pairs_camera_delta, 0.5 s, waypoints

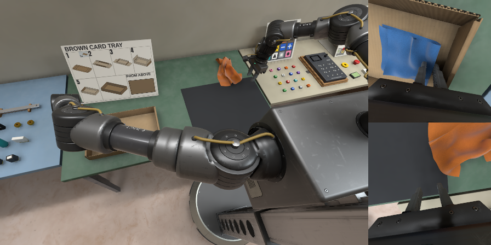R 396 -271 1021, -5 48 87, -29 -84 45, 38. L -427 74 854, 8 45 89, -97 24 -4, 17. Base. Camera 1606, 4 -48 -88

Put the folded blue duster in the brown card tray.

R: position x=+0 y=+0 z=+0 | L: position x=-5 y=-3 z=-8 rotation rx=-1.2 ry=-4.7 rz=+2.5 grip=-2 | base forward=+0 left=+0 turn_left=+0.0
